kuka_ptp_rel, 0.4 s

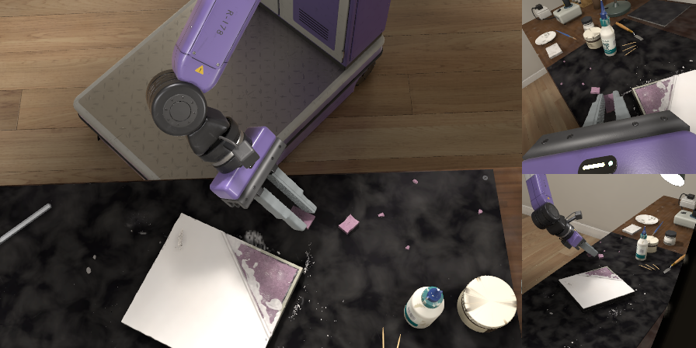R joints -123 99 121 117 145 73 -118, 360 594 64, -17 70 -69, 97 24 0, 20. Torso joints 354. Camera 617 820 1017, -25 -30 -92, -69 72 -5

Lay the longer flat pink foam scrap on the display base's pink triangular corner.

PTP_REL {A1 1.78, A2 -0.21, A3 0.60, A4 -2.02, A5 4.36, A6 -10.05, A7 7.44}
GRIP(14.5)
